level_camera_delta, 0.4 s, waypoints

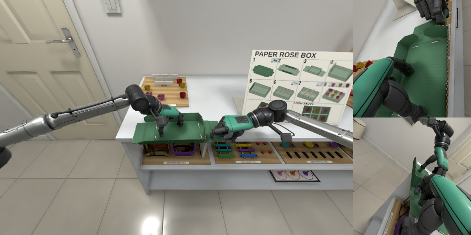R 170 412 316, -41 91 -1, -91 -41 -3, 34, tips 16 13 112, 15 81 113, 6 43 74, -10 40 66, -21 39 60. L -25 396 367, -2 100 4, -80 1 -60, 78, tips 15 0 125, 23 -94 125, 6 -93 125, -10 -40 66, -22 -39 59. Base. Head 0 27. Camera 1192, 0 67 74, 100 0 0

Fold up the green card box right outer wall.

R481491500500500500485t500511498i502489497m500500495r500500495l501500496 L499506500500500499499t500499501i500500500r500500500l500500501 B500500500 E500499
